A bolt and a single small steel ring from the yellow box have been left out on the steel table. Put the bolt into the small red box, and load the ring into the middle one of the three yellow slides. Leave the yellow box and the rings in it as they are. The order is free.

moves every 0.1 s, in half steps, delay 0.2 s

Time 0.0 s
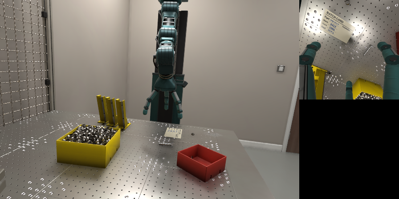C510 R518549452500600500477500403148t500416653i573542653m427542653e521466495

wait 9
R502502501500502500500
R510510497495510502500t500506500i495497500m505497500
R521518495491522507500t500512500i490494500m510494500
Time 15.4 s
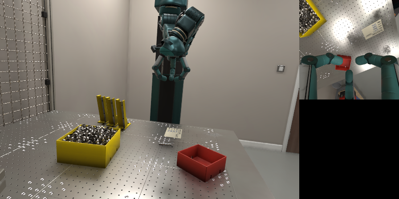C510 R520516429500600500595500531033t500475636i522512636m479512636e533486495

R500540500e500540500
R500540500e501540498
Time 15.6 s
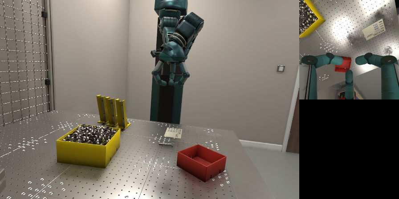C510 R520521429500600500595500531033t500475636i522512636m479512636e533490495

R500542500e500542500
R500540500e500540500
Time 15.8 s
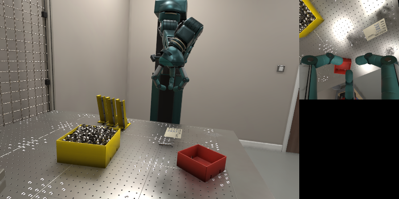C510 R520524429500600500595500530033t500475636i522512636m479512636e533492495

R500540500e500538500
R500538500e500538500
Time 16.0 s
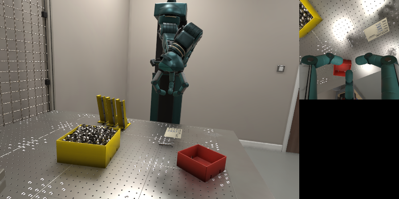C510 R520530429500600500595500530033t500475636i522512636m479512636e533499495

R500538500e500540500
R500538500e501540498
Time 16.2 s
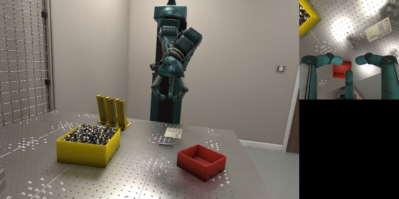C510 R520534429500600500595500530033t500475636i522512636m479512636e533503495

R500542500e500542500
R500540500e500540500
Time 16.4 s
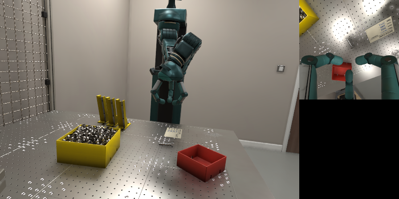C510 R520538429500600500595500531033t500475636i522512636m479512636e533508495

R500538500e500538500
R500538500e500538500
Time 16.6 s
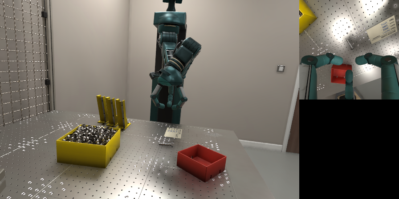C510 R520543429500600500595500530033t500475636i522512636m479512636e533512495

R500538500e500540500
R500542500e500542500
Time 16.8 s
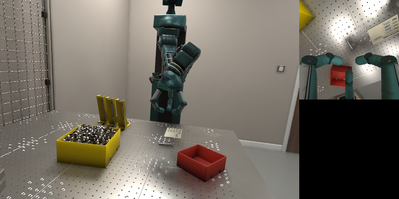C510 R520547429500600500595500530033t500475636i522512636m479512636e533516495

R500542500e500542500
R499542502e500542500
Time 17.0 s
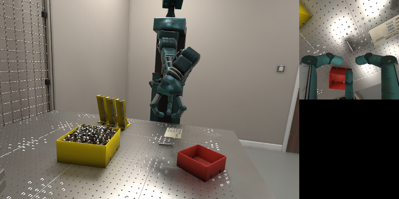C510 R520551429500600500595500531033t500475636i522512636m479512636e533520495

R499538502e500540500
R500540500e500540500
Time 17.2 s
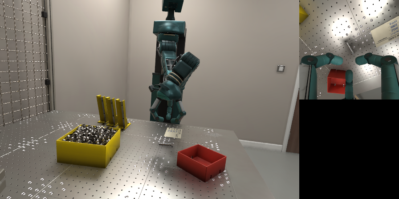C510 R520556429500600500595500531033t500475636i522512636m479512636e533525495

R500540500e501540498
R500540500e501540498
